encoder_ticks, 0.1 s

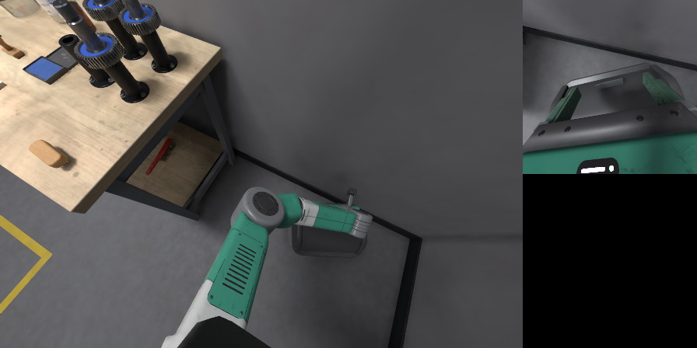R joints -18 59 110 76 -34 -65 74, 532 -188 543, 42 10 -90, 41 -91 9, 110. Torso joints 21. Base. Camera 250 26 1309, 32 17 -93, 46 -89 0
1838,2724,3300,2907,1659,1309,2888,110,21,0,0,2048

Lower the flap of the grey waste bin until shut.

1780,2750,3305,3008,1671,1308,2867,110,20,0,0,2048
